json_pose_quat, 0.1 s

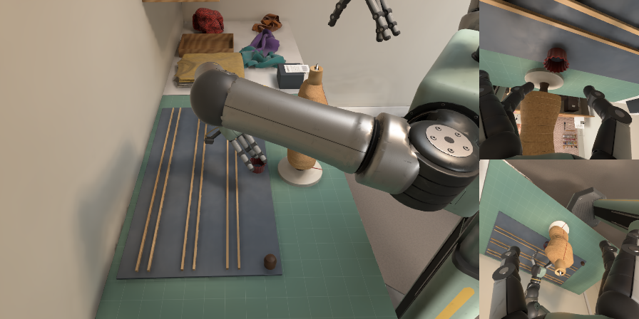R 368 -199 1255, -2 0 -100, -98 22 2, 126, tips 0 -76 145, 23 102 130, 0 74 147, -23 102 129. L 544 28 911, -34 -43 -84, 78 -62 0, 81, tips 0 50 145, 23 -103 129, 0 -49 147, -23 -102 129. Base. Camera 85 694 1575, 45 -59 -67, -80 -60 0
{"right": {"position": [0.368, -0.199, 1.255], "rotation": [0.005, 0.625, -0.781, -0.006], "gripper": 0.126, "thumb": [0.000, -0.076, 0.145], "index": [0.023, 0.102, 0.130], "middle": [0.000, 0.074, 0.147], "ring": [-0.023, 0.102, 0.129]}, "left": {"position": [0.544, 0.028, 0.911], "rotation": [0.126, 0.863, 0.415, -0.258], "gripper": 0.081, "thumb": [0.000, 0.050, 0.145], "index": [0.023, -0.103, 0.129], "middle": [0.000, -0.049, 0.147], "ring": [-0.023, -0.102, 0.129]}, "base": [0.000, 0.000, 0.000]}

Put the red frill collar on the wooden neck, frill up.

{"right": {"rotation": [0.005, 0.625, -0.780, -0.005], "thumb": [0.000, -0.075, 0.145], "index": [0.023, 0.104, 0.128], "ring": [-0.023, 0.102, 0.130]}, "left": {"position": [0.539, 0.027, 0.892], "rotation": [0.126, 0.863, 0.416, -0.258], "gripper": 0.082, "thumb": [0.000, 0.051, 0.145], "index": [0.023, -0.102, 0.129]}}
